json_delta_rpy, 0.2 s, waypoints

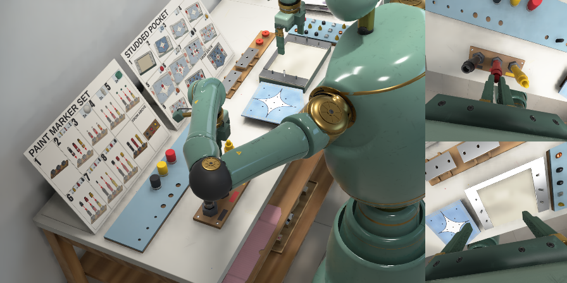R 466 -242 143, 0 0 -100, 0 -100 0, 110. L 364 312 166, 0 1 -100, 17 -99 -1, 11. Base. Camera -441 1212 1379, 48 -54 -69, -81 -58 -11

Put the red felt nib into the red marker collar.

{"right": {"position": {"x": 0.1, "y": -0.1, "z": -0.1}}, "left": {"position": {"x": 0.0, "y": 0.1, "z": 0.1}, "rotation": {"roll": 0.0, "pitch": -0.1, "yaw": 0.0}, "grip": 0.00}, "base": {"forward": 0.1, "left": 0.1, "turn_left": 0.0}}
